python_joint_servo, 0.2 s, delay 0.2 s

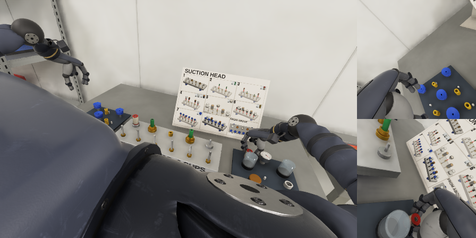R joints 53 62 -58 81 98 -57 -42, 574 -360 35, 0 0 -100, 66 75 0, 20, tips 15 29 125, 24 64 125, 7 62 126, -10 40 66, -22 39 59. L joints 54 78 -39 115 70 -75 32, 506 379 204, 0 0 -100, -100 2 0, 52, tips 15 -13 124, 24 -80 125, 6 -80 125, -10 -40 66, -21 -39 60. Torso joints 705. Base. Camera 20 -189 489, 81 21 -55, 30 -95 8
right.servo_j([0.932, 1.083, -1.008, 1.415, 1.705, -0.995, -0.729])
right.gripper.move(0.020)
right.move_thumb(0.015, 0.029, 0.125)
right.move_index(0.024, 0.064, 0.125)
right.move_middle(0.007, 0.062, 0.126)
right.move_ring(-0.010, 0.040, 0.066)
right.move_little(-0.022, 0.039, 0.059)
left.servo_j([0.937, 1.362, -0.688, 2.010, 1.223, -1.310, 0.567])
left.gripper.move(0.052)
left.move_thumb(0.015, -0.013, 0.124)
left.move_index(0.024, -0.080, 0.125)
left.move_middle(0.006, -0.080, 0.125)
left.move_ring(-0.010, -0.040, 0.066)
left.move_little(-0.021, -0.039, 0.060)
torso.move(0.705)
base.move(0.000, 0.000, 0.000)

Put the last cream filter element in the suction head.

right.servo_j([0.959, 1.095, -0.998, 1.436, 1.703, -1.028, -0.703])
right.gripper.move(0.018)
right.move_thumb(0.015, 0.028, 0.125)
right.move_index(0.024, 0.057, 0.125)
right.move_middle(0.007, 0.063, 0.125)
right.move_ring(-0.010, 0.040, 0.065)
left.servo_j([0.937, 1.363, -0.688, 2.010, 1.223, -1.309, 0.567])
left.move_index(0.024, -0.080, 0.126)
left.move_ring(-0.010, -0.040, 0.067)
left.move_little(-0.022, -0.039, 0.060)
